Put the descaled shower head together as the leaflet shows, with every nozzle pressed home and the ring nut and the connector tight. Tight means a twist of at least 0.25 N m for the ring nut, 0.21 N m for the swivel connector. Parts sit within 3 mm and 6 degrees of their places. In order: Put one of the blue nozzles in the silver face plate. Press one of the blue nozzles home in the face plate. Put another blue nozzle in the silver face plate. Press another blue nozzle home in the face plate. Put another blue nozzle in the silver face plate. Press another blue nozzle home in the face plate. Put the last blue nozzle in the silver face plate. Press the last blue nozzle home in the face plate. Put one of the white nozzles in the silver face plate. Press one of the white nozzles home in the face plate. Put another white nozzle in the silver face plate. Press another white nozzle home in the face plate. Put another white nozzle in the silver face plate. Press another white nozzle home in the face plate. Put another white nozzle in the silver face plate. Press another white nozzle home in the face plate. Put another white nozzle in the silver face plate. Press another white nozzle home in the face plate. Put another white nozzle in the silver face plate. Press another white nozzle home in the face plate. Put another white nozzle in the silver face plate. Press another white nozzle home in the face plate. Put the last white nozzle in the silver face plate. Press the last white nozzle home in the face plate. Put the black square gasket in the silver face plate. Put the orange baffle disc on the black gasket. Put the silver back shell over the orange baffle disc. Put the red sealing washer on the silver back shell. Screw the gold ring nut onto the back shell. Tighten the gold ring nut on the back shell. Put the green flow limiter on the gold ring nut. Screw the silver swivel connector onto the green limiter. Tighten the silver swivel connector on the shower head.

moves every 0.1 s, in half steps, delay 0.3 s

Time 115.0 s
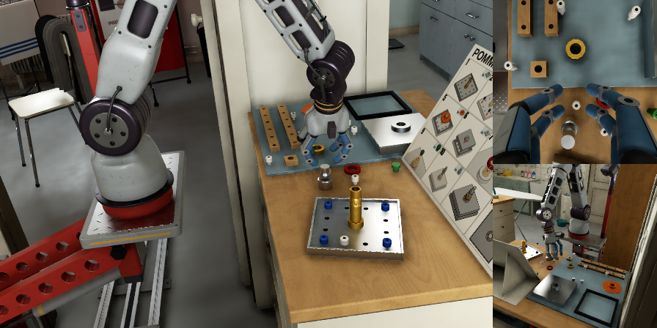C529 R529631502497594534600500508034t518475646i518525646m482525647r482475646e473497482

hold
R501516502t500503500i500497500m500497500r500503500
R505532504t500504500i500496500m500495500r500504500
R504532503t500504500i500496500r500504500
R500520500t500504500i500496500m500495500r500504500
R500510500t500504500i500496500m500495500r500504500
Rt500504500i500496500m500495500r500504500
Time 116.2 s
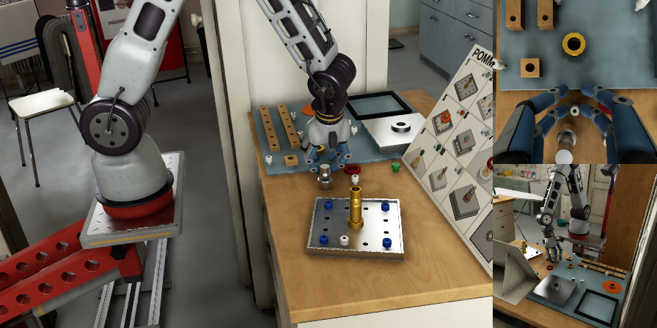C529 R529638502497594534600500508016t518484646i518516646m482515647r482483646e478500482

Rt500504500i500496500
Rt500505500i500495500
R500496500t500506500i500494500r500501500
R500474500i500495500r500501500
R501446497t500501499i500498499m500496499r500503499
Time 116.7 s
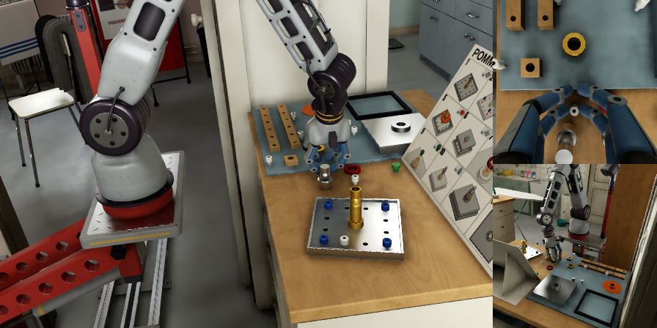C529 R529638502497594534600500508004t518491647i518511647m482514647r482483647e478500482

R502416487t500504497i500493496m500491497r500508497
R503404471t500502498i500496497m500494498r500506498
R507434435
R512482401
R516522383
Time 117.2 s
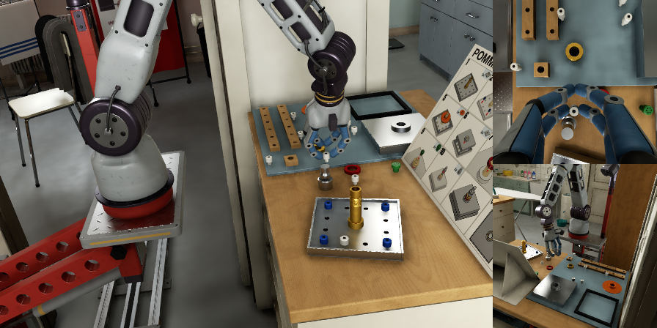C529 R529624500497594534600500508000t518494646i518507646m482512647r482484646e470496482

R514542384
R512550397
R509546417
R506540443
R504532464
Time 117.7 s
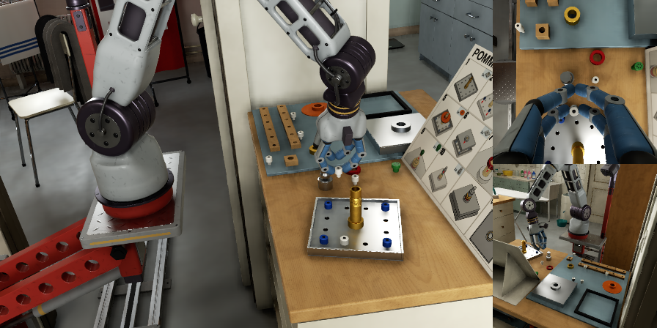C529 R533624474497594535600500508000t518494646i518507646m482512647r482484646e470497471

R502518483
hold
hold
hold
hold
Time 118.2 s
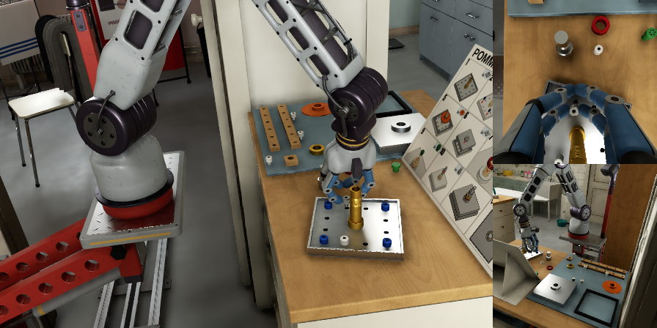C529 R534632462497594534600500508000t518494646i518507646m482512647r482484646e477502462

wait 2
R500506509
R501510515
R502510512
R502510504
R501510502
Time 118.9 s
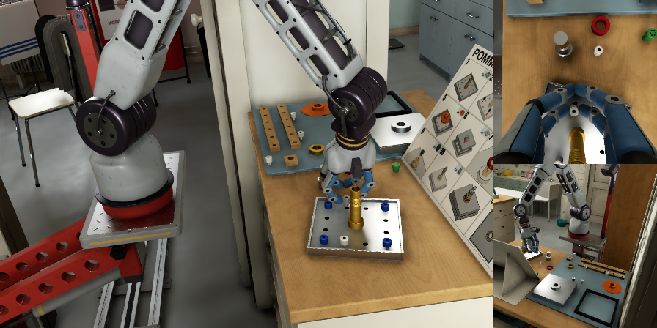C529 R534633463497594534600500508000t518494646i518507646m482512647r482484646e477503462

R500508500
R500506500
R500506500
R500504500
hold
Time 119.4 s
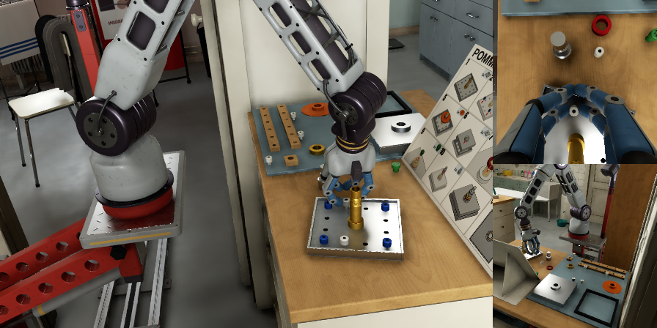C529 R535635465497594534600500508000t518494646i518507646m482512647r482484646e479504463

hold
R500504500
Rt500499500i500500499m500498499r500504499
R500504500t500493500i500506500m500502499r500500499
R500502500t500489500i500510501m500506500r500498500
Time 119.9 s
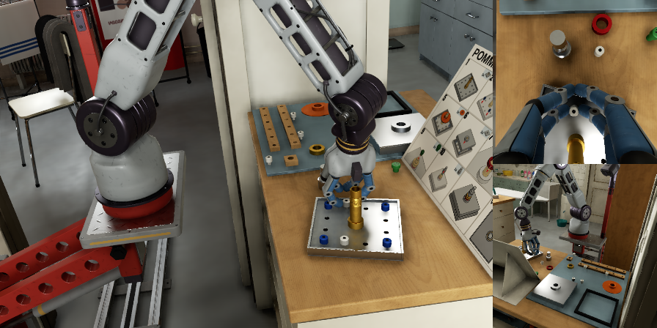C529 R535636464497594534600500508000t518494646i518507646m482512646r482484646e479504463

R500494500t500490500i500510501m500506500r500497500
R500484500m500505501
R499476498m500502500
R499474498
R499482498
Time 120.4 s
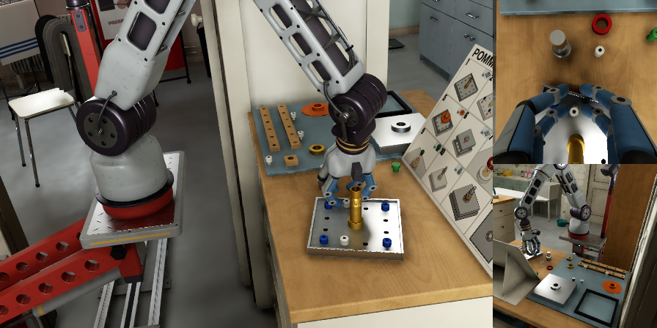C529 R535635464497594534600500508018t518483646i518516646m482517646r482482646e479504463

hold
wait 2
R499498503t500502500i500497500m500498500r500503500
Rt500504500i500495500m500496500r500504500
Rr500504500
Rt500504500i500495500m500496500r500504500
